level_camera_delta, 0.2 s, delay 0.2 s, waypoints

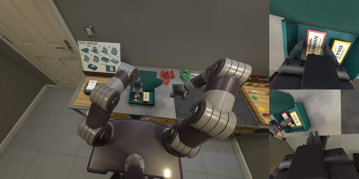R 303 671 359, -37 93 8, 90 38 -21, 6. L 25 819 454, 1 99 17, 99 0 -11, 72. Base. Head 6 58. Camera 862, 0 85 53, 100 0 0

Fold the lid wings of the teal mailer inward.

R491460513501516510511 L490456501501498500500 B500500500
